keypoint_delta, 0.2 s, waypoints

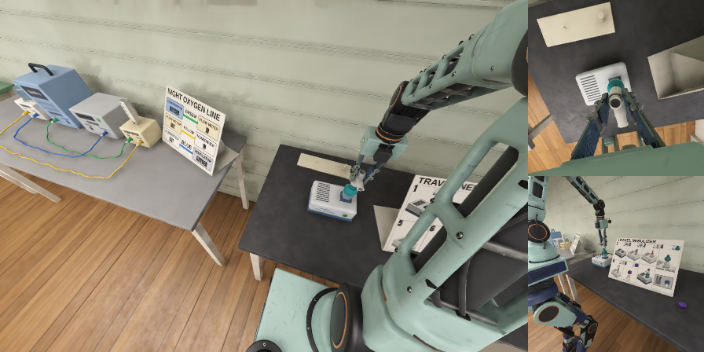R 324 495 383, 0 100 1, 96 0 -28, 28. Base. Camera 708, 0 79 62, 100 0 0

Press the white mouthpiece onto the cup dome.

R498497494529501500475501516 B500500500
